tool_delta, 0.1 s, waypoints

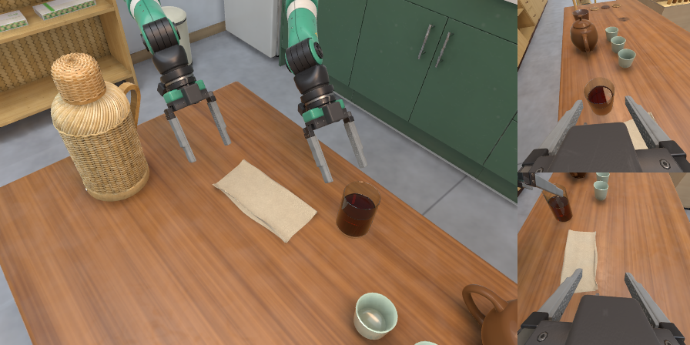R -102 562 590, 37 78 -50, -77 -4 -64, 80. L 183 566 533, 36 66 -66, -87 -2 -50, 80. Base. Camera 709, 1 73 68, 100 -1 0

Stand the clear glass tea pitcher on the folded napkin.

R500500500 L494497553498502498500 B500500500
